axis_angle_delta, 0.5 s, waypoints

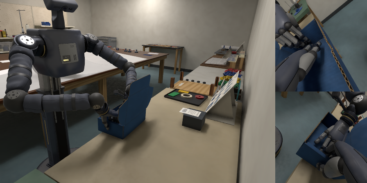R 488 -85 843, 0 0 -100, -7 100 0, 3, tips 15 42 122, 23 60 126, 5 61 123, -12 60 121, -28 60 109. L 480 37 793, 0 2 -100, -10 99 2, 30, tips 56 -104 74, 27 -143 97, 4 -153 102, -18 -145 98, -40 -123 85. Base. Camera 1035 -721 1347, -48 81 -34, 85 52 3

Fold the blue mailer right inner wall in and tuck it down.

right position: 0.0 -0.1 -0.6; rotation: -0.81 0.57 -0.12 0.3; gripper: 1.2; thumb: 0.0 -0.5 0.0; index: 0.0 0.5 0.0; middle: 0.0 0.5 0.1; ring: 0.0 0.5 0.0; little: 0.0 0.5 0.0
left position: 0.0 0.0 -0.4; rotation: 0.93 0.35 -0.09 1.4; gripper: 3.0; thumb: 0.0 0.0 0.0; middle: 0.0 -0.1 -0.5; ring: 0.0 0.0 0.0; little: 0.0 0.1 0.0
base: 0.0 0.0 0.0
